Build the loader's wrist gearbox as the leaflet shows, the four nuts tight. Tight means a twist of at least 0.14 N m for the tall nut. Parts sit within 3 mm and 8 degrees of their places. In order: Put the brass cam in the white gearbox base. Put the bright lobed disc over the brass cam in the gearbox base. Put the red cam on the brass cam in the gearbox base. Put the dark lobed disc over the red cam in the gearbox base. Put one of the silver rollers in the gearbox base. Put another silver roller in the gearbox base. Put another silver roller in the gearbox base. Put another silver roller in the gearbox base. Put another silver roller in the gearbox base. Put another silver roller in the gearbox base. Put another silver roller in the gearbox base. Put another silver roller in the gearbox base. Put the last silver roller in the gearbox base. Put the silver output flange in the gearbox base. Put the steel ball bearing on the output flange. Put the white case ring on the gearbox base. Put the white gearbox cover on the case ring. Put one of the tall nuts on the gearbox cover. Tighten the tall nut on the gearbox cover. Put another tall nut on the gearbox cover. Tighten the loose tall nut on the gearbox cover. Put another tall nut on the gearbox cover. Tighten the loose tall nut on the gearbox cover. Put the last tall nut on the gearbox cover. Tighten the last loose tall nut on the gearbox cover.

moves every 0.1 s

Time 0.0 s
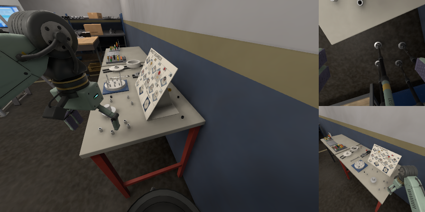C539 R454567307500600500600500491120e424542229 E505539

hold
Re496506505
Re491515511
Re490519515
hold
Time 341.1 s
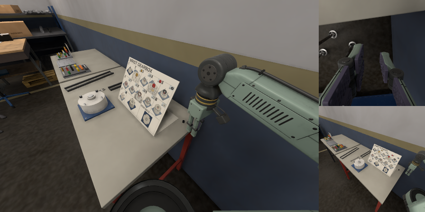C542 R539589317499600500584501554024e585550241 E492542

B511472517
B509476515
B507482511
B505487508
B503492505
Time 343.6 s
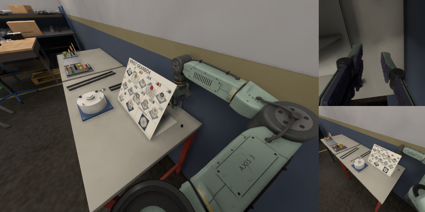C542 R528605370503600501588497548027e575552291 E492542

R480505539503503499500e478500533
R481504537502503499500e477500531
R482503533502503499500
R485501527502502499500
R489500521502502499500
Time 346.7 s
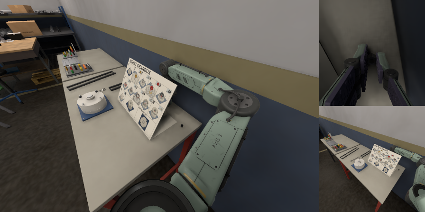C542 R519617389507600502592492537012e561557311 E492542

hold
hold
R499498499501500501500
R499495498502500502500
R499487497
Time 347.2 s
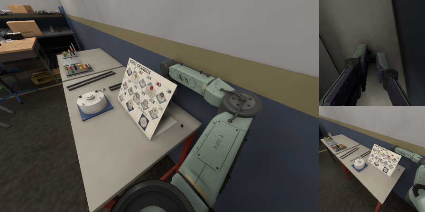C542 R519616389506600504593493537012e562557310 E492542

R499480494500500501500
R503476483499497502500e508487487
R509476472498493502500e516487477
R517480463498490502500e522491470
R522485459497490502500e525496465
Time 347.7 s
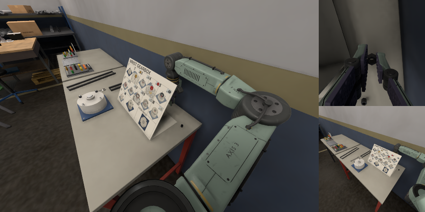C542 R522605379503600503589496545012e568552301 E492542

R525490458497490502500e526498461
R526492459497491502500e523500462
R526493459498492501500e522501460
R526493458498493501500e520502458
R524493456498494501500e518501456
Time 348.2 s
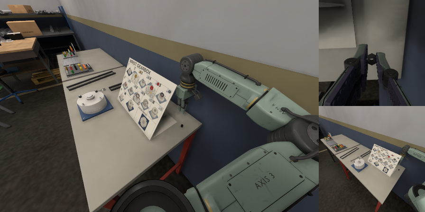C542 R536600355500600501581499559012e581551280 E492542

R519494456499495501500e515502457
R507492455499495500500e512500459
R493491454499494500500e507498467
R477491458499491500500e503496478
R467492463499488500500e500496490
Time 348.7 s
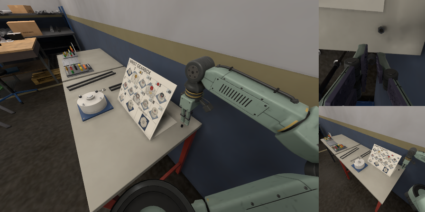C542 R535597335500600501575499567012e586551261 E492542

R461493465499485500500e499497498
R460494467499484501500e498496502
R459494471499483501500e497495509
R458494476499482501500e494493518
R457494482499482501500e491492526
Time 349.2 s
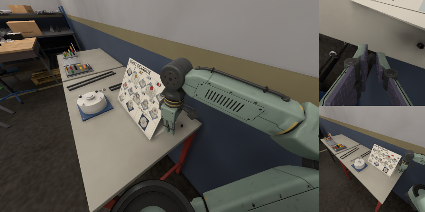C542 R513593318500600501550499587012e584548263 E492542

R459495486499482501500e488491530
R464496491499485501500
R472497495499488501500
R482498498500493500500
R491499500500496500500
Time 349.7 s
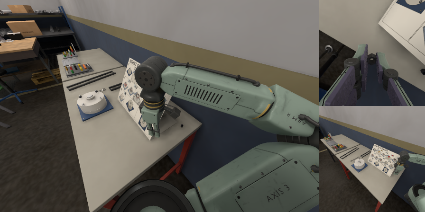C542 R498591315500600500531500595012e579544276 E492542

hold
R499500500
hold
hold
hold
B499505503
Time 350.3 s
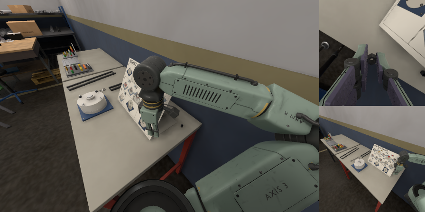C542 R498591315500600500530500595012e579544277 E492542

B496514507
B493524512
B491531515
B491534517
B491535517
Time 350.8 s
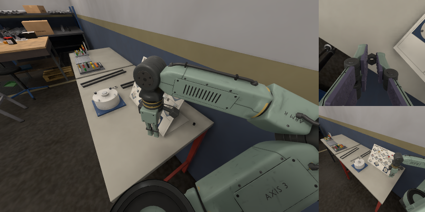C542 R498591315500600500530500595012e581544277 E492542

B491531515
B493524511
B496513507
hold
hold
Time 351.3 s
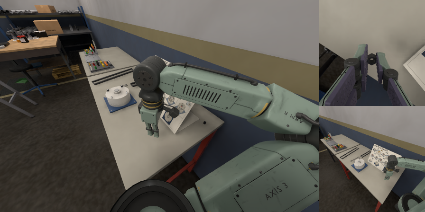C542 R498591315500600500530500595012e579544277 E492542

hold
hold
hold
R500495500
R498490502500498500500
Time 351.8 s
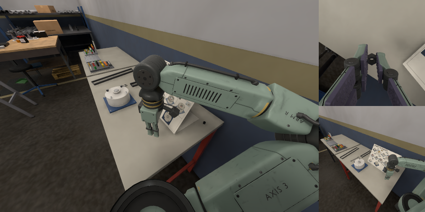C542 R498590315500600500530500595012e579544277 E492542

R494489508500493500500
R489493517500486500500
R480498530500475500500e483505539
R473501541500465500500e475509551
R468503549500458500500e469514557
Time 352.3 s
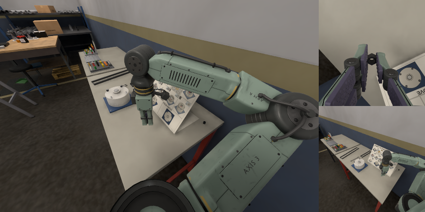C542 R489587328500600499490501599012e572546292 E492542

R467502553501454500500e465517556
R466502554502452501500e462516550
R466501554502452501500e461502538
R466499556501452500500e458499534
R467497557502453500500e455503533
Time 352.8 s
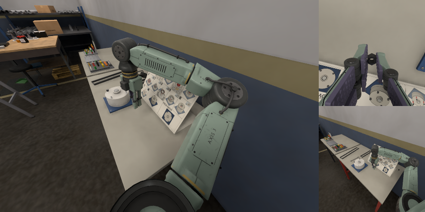C542 R471587356501600498419502558012e551550316 E492542

R466497557502453501500e453508532
R464497556501452501500e450497525
R463499556501452501500e445495522
R463502554502454501500e443501520
R470509548503460501500e450507517
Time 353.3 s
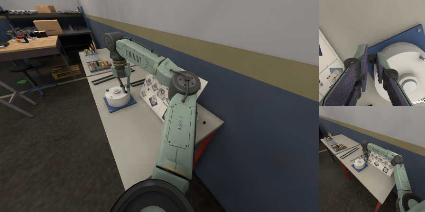C542 R453588384500600498402500480012e524551330 E492542

R478513540503468500500
R488511526502480500500
R494508513501489500500
R498504505
R500501502
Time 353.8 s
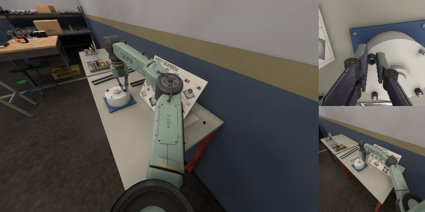C542 R448592393501600499411500455012e511555333 E492542

hold
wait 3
R500501502
R500502504
R500503505
R500503506
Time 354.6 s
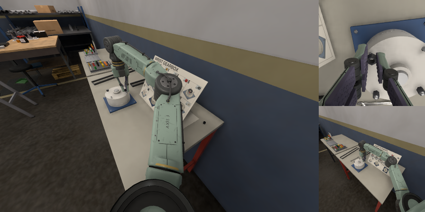C542 R449593395500600499411500455012e510555334 E492542

R500504505
R500505503
R500505501501500500500
R501505501
R500504500
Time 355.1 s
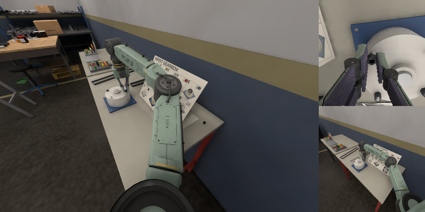C542 R449595396500600500411500455012e510556334 E492542

R500505500
R500506500
R501506500
R501504500
hold
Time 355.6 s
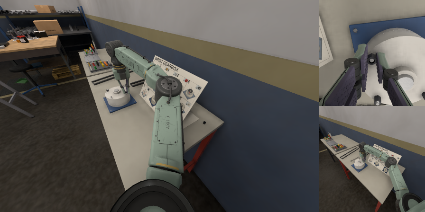C542 R448597396500600500411500455012e511558334 E492542

hold
R501501500499518500500e500497499
R501501501500538500500
R501501501500552500500
R501501501500558500500e501497499
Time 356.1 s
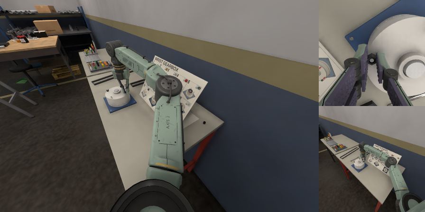C542 R448597396500600500400500507012e511557334 E492542

R502501501500562500500
R502501501500563499500e499495499
R502502501499563499500
R502502501500563500500e501496499
R502502501500564500500
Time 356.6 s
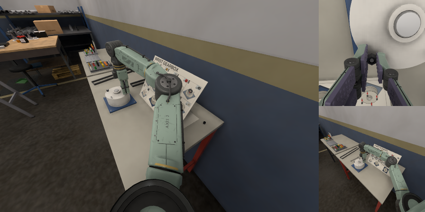C542 R448597397499600500462499593012e511555334 E492542

R503502501500564499500e500494498
R503502501499562499500
R503502500499563500500e501495499
R503502500499564500500
R503502500499563499500e500494498
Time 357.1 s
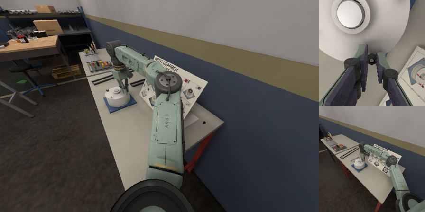C542 R448598397499600500566501575012e511553333 E492542

R503502500499564499500
R503502500499563499500e499494498
R502502500499563499500
R502502499500563499500e500494498
R502502499500563499500
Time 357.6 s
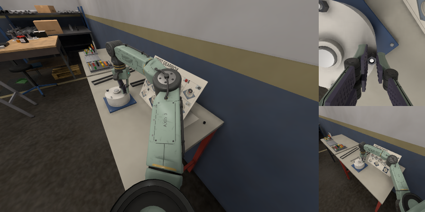C542 R448597397500600501597500476012e510550332 E492542

R502502499500564500500e501493498
R502502500499564500500
R501502500499562500500e499492497
R501502500499563500500
R501502500500562499500e498491497
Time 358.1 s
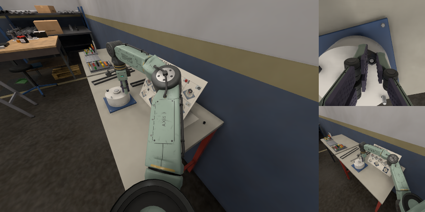C542 R449598397499600500522500402012e510547331 E492542

R501502500500563499500
R501502500500559499500
R501502501500538500500e498495498
hold
hold
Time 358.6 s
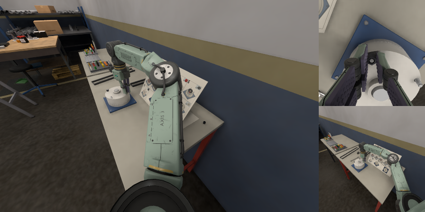C542 R449597397500600500456500410012e509543330 E492542

hold
R500501500500500500500
hold
hold
hold
R500500500
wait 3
R500500500500497500514
R500501501500482500509
R501502501500463499500
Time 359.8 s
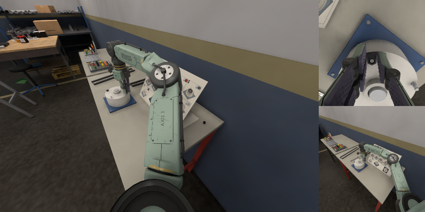C542 R449598397500600500471500404020e509544330 E492542

R500502501500449499500e500507503
R499501500500442500500
R499500499500439500500e501506502
R500500498500437500500
R500500498500437500500e502505502
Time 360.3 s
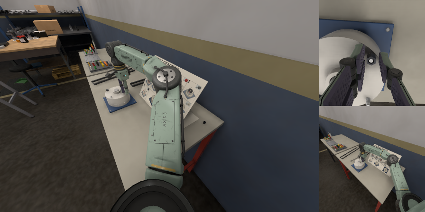C542 R449598396500600500569500427021e510548331 E492542

R501500498500437500500
R501500498500437500500e503505502
R502500499500437500500
R502500499500438500500e503504501
R503501499500439499500
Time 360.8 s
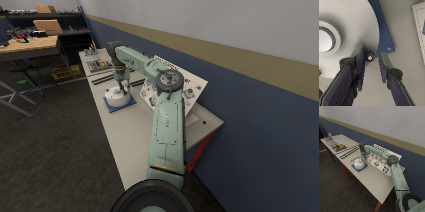C542 R449598396500600500596500529021e512551332 E492542

R503500500500437499500
R503500502499437500500e500506502
R502500503499437500500
R501500503500437500500e498503501
R500500502500437500500
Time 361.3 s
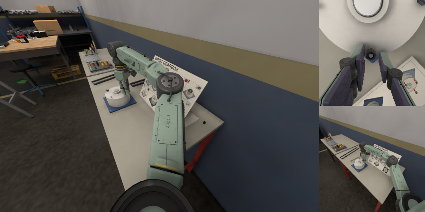C542 R450598397500600499526500597021e512554333 E492542

R500499502500439500500e498504501
R499500502500438500500
R499500503500438500500e498503500
R498500502500438500500
R498500502500439500500e496501501
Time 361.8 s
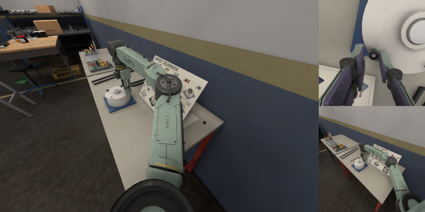C542 R450598398500600500418501558021e511556334 E492542

R497501502500437500500
R497500502500437500500
R497501500500438500500e498503501
R497501500500443500500
R499500500500463500500
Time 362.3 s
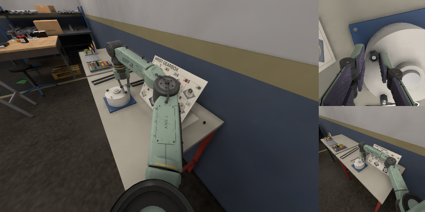C542 R448598398501600500410501457021e509558335 E492542

hold
R500500500
hold
R500500500500503500478
R501500500500518500500
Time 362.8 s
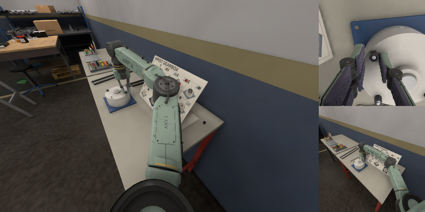C542 R448598398501600500411501455020e509558335 E492542

R502500500500537500500e502497499
R504501501500552500500
R506501502500560500500e505496498
R506501501500563500500e505495498
R506500500500564499500e505495498
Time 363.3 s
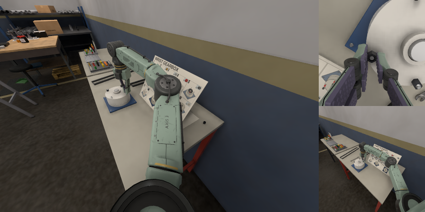C542 R449598398499600499411500546012e510556334 E492542

R505500499500564499500e505496498
R505500499500565499500e505496498
R505500498500565499500e505496498
R504500498500563499500e504495498
R504500497499564499500e503494498
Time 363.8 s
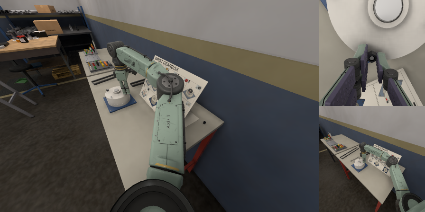C542 R449598397499600500493500600012e512555333 E492542

R503500497499563499500e502494498
R503500497499564499500
R502500497499565499500e500494498
R502500497499564499500
R502500498499564499500e499492497
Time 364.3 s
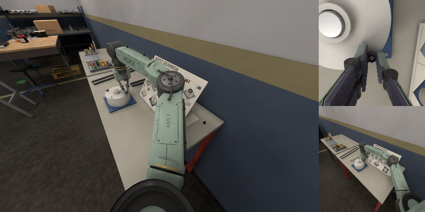C542 R449598396499600501591501541012e513552332 E492542

R501500499499564499500
R501500499499564499500e497493498
R501500500499563499500
R501501501499565499500e496492497
R502501501500564499500
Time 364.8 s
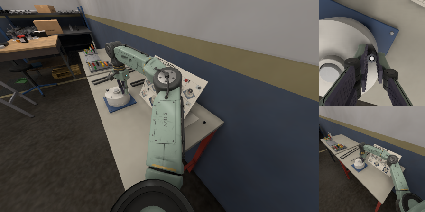C542 R448598396499600500576500435012e511549332 E492542

R502501502500563499500
R503501502500563499500e497493498
R503501503500564499500
R504500503500563499500e496492497
R504500503500560499500e496492497
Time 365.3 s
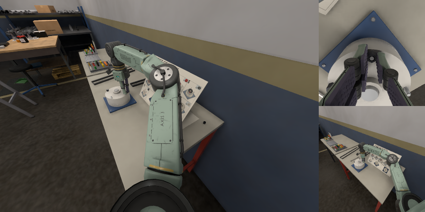C542 R447598397500600500475500403012e509546331 E492542

R504500502500538499500e498494498
R504500501500516499500
hold
hold
R503500500500482499514
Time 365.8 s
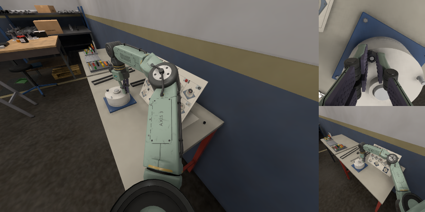C542 R447598397500600500453500412012e508544330 E492542

R502500499500462499508
R502500498500447500500e503505502
R500500497499441500500
R500500497499438500500e502505501
R501500497500437500500
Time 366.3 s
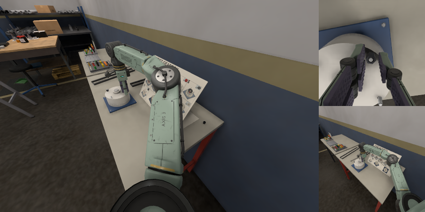C542 R448598396500600499549499413020e509547331 E492542

R502501497500437500500
R502500498500436500500e504506502
R503500499499437500500
R504500499499437500500e503504501
R503500499499437500500e502505501
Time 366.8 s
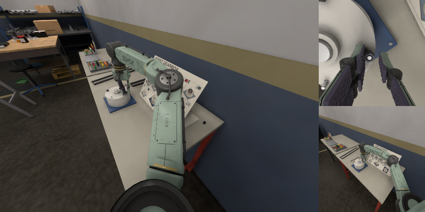C542 R449598395500600499600500495021e512551332 E492542

R503500500500437500500
R503500501500437500500e501506502
R503500502500436500500
R502499503500438500500e499504502
R501500503500437500500
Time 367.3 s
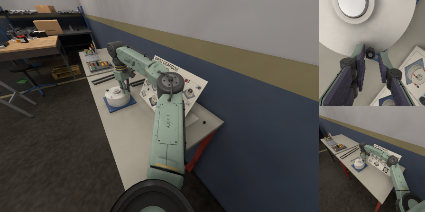C542 R451598396501600500538500593020e513554333 E492542

R500500503500438500500e497504502
R499500503499438500500
R498499504500436500500e496503501
R498500503500438500500e497502501
R498501502500438500500
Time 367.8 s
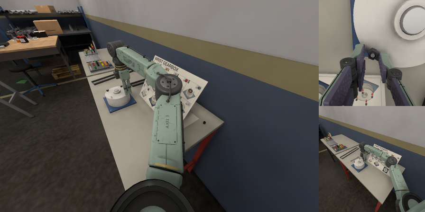C542 R450598398501600500434501575020e511556334 E492542

R497501502500436500500e497504501
R497501501500436500500
R497499500500438500500e497501501
R497500499500438500500
R497500500500441500500
